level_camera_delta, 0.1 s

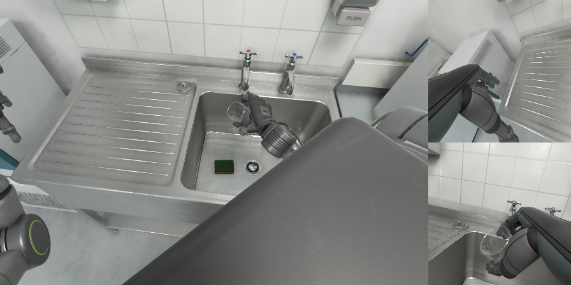R 91 629 570, -43 76 48, 15 -47 87, 60, tips 19 16 148, 25 93 149, 5 95 149, -15 94 144, -33 90 130. L -502 421 361, 0 100 0, 61 0 -79, 114, tips 18 13 147, 25 -124 148, 5 -124 149, -15 -125 145, -33 -123 122. Camera 1001, 0 82 57, 100 0 0

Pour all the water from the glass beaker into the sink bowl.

R477494494489495523485t500526496i500488498m501491499r500497500l500501500 L500500500500500500500
